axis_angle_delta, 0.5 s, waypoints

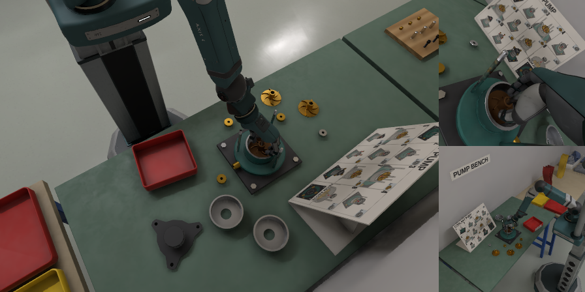R 563 268 78, 0 0 -100, 89 45 0, 39, tips 15 20 124, 21 74 125, 4 74 125. Base. Camera 841 -34 837, -39 22 -89, 48 88 0

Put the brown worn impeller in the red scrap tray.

position: 0.0 0.0 0.0; rotation: -0.54 0.70 -0.46 0.1; gripper: 2.2; thumb: 0.0 1.2 -0.1; index: 0.0 -1.0 0.0; middle: 0.0 -0.7 0.0
base: 0.0 0.0 0.0
